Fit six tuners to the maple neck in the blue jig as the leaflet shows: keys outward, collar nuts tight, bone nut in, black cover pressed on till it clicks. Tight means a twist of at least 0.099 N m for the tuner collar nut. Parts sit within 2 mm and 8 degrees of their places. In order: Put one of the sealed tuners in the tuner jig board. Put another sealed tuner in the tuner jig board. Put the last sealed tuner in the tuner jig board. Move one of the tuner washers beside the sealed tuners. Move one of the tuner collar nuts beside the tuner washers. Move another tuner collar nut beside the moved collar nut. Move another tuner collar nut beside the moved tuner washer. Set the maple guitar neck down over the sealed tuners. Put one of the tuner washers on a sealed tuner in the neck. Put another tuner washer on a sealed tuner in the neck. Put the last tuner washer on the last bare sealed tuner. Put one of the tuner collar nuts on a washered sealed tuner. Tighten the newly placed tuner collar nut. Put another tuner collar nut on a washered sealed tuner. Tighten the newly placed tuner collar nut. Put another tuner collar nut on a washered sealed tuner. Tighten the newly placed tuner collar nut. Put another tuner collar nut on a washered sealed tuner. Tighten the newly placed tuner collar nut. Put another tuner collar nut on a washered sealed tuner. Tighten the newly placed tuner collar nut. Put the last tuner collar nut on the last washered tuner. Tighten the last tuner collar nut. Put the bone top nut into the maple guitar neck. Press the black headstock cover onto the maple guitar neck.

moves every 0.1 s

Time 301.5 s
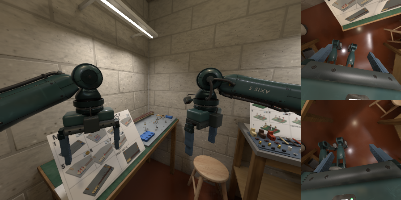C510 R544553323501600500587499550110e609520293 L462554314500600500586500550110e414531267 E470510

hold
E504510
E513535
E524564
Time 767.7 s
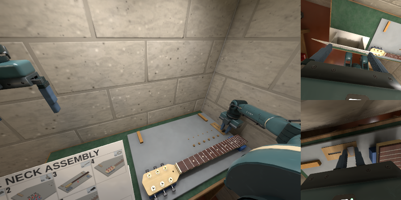C533 R628639367500600500536500407018e613567296 L421546299500600500593500538110e381514239 E478532

hold
hold
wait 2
R500494500
R499487499
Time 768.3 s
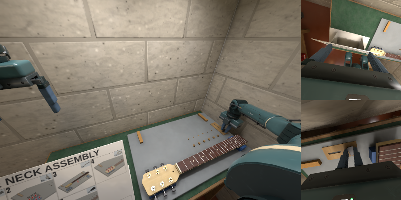C533 R628638367500600500536500407017e613566296 L421546299500600500593500538110e381514239 E478532

R493480495
R485476490
R474476482
R463479475500501501500
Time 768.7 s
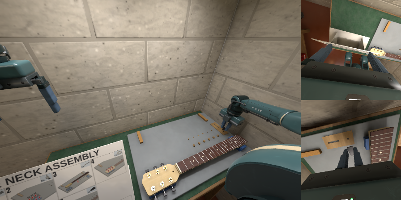C533 R620628362501600501536500407017e618557290 L421546299500600500593500538110e381514239 E478532

R456483470
R453487469
R452490469499500502500
R453492469
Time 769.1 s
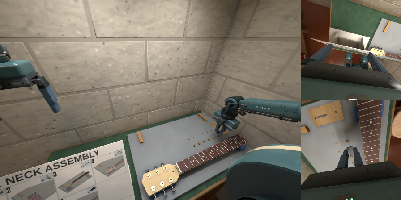C533 R601623350500600501535501407017e622540284 L421546299500600500593500538110e381514239 E478532

R453492469e502485492
R452493470e501492495
R452495471
R452497470499501501500
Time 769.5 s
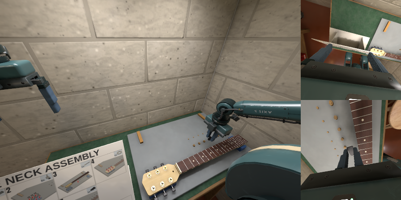C533 R582620338501600501535500406017e622535282 L421546299500600500593500538110e381514239 E478532

R452497470
R452497470
R453498470
R452499471
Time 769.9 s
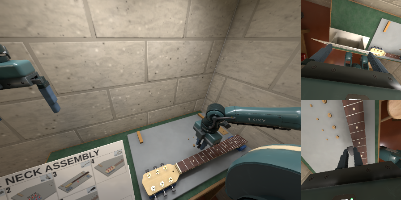C533 R562620325500600500535500406017e622542285 L421546299500600500593500538110e381514239 E478532

R452501471
R453501471
R453502471
R455504472
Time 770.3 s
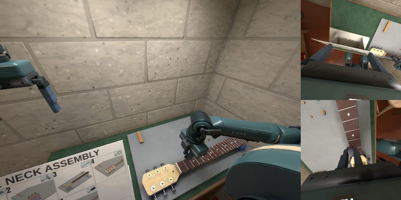C533 R542621313500600500534500406017e616564292 L421546299500600500593500538110e381514239 E478532

R459506475
R465507479
R474510484
R481513488
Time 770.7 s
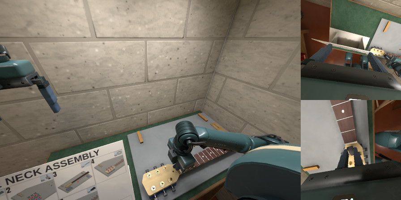C533 R529625305500600500534500406017e603583298 L421546299500600500593500538110e381514239 E478532

R490513493
R497511497
R500506500
hold
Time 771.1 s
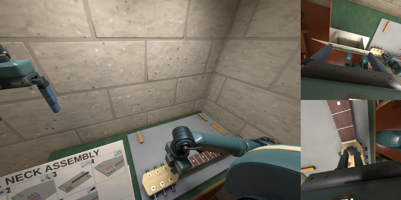C533 R528628304500600500534500406017e600587297 L421546299500600500593500538110e381514239 E478532

hold
hold
R500502500500503501500
R500504501500505501500
R501506501500505500500
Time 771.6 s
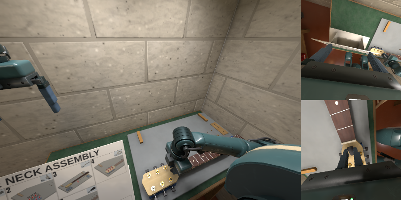C533 R528629304500600500530500405017e601587297 L421546299500600500593500538110e381514239 E478532

R501506500500503500500
R500506499
R500505500
R500505500
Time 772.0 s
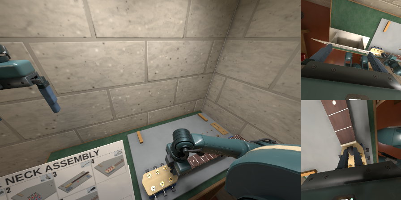C533 R528632304500600500528500404017e601587296 L421546299500600500593500538110e381514239 E478532

R500505500
R500505500
R500505500
R499504500
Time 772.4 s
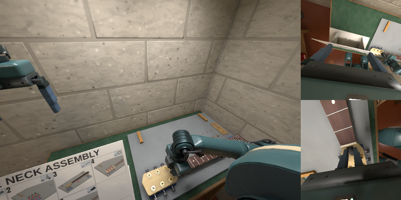C533 R528633304500600500528501404017e602587295 L421546299500600500593500538110e381514239 E478532

R500500500
hold
hold
hold
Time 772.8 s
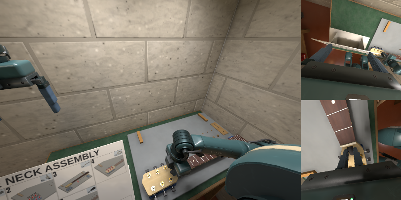C533 R528633304500600500528500404017e602587295 L421546299500600500593500538110e381514239 E478532

hold
hold
R499500500500500500515
R499500500500501500508
hold
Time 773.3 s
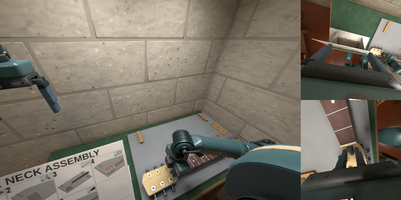C533 R528633304500600500528500404025e601587295 L421546299500600500593500538110e381514239 E478532

hold
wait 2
R500496500
R501491500
R501486501
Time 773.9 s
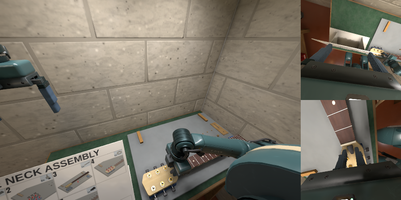C533 R528631304500600500527500404025e601587296 L421546299500600500593500538110e381514239 E478532

R501482502500500500535
R505479509
R510478518500500499500
R514476525
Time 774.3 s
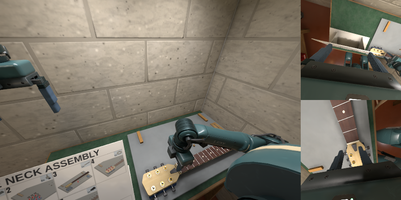C533 R530622309500600500528500404051e602583298 L421546299500600500593500538110e381514239 E478532

R515473528
R515473527
R514477525e508475505
R512481521e507478504
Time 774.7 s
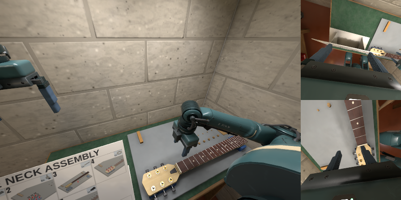C533 R536611320500600500527500404060e606574300 L421546299500600500593500538110e381514239 E478532

R509484517e503486503
R506489511
R504493508
R502496504
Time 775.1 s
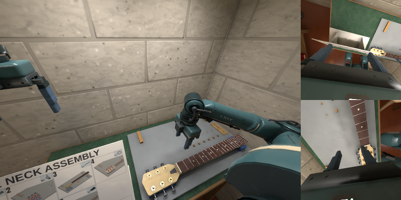C533 R539606325499600500528500404060e608569301 L421546299500600500593500538110e381514239 E478532

hold
hold
hold
hold
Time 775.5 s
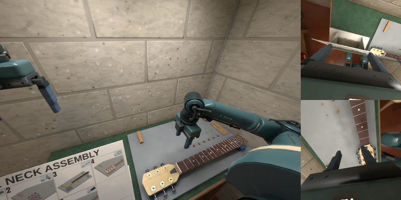C533 R539606325500600500527500404060e608569301 L421546299500600500593500538110e381514239 E478532

hold
hold
hold
hold
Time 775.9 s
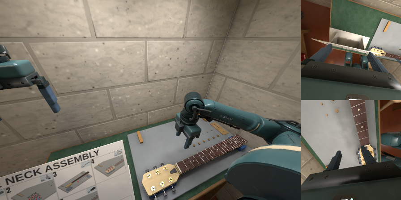C533 R539606324500600500527500404060e608569301 L421546299500600500593500538110e381514239 E478532

done
